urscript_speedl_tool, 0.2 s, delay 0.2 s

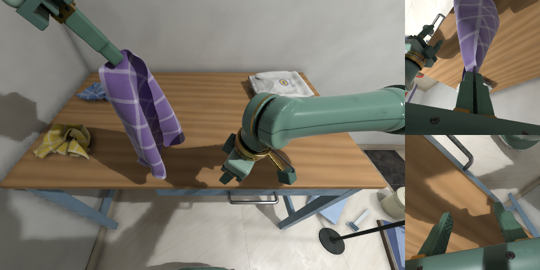R 73 387 207, -17 98 11, -54 0 -84, 60. L -139 113 257, 41 88 23, -50 0 86, 2. Base. Head 0 50. Camera 1284, 0 77 64, 100 0 0

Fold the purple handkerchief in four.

speedl(in_tool([0.000, 0.000, 0.000, 0.00, 0.00, 0.00]), a=5) # right
rq_move(115) # right
speedl(in_tool([0.000, 0.000, 0.000, 0.00, 0.00, 0.00]), a=5) # left
rq_move(255) # left
set_base([0.000, 0.000, 0.00])
set_head([0.00, 0.00])
